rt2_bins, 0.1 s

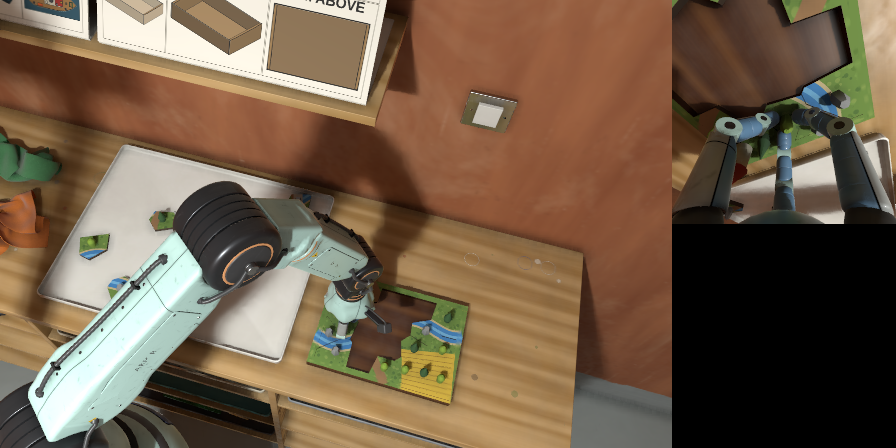R 395 -319 38, 0 1 -100, -52 85 1, 18, tips 0 -15 146, 16 10 147, -14 8 146. Base. Camera -83 -381 1200, 51 10 -85, 27 -96 4

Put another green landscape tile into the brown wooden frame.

0 128 128 128 128 128 128 197 128 129 128 126 126 128 129 128 128 128 128 128
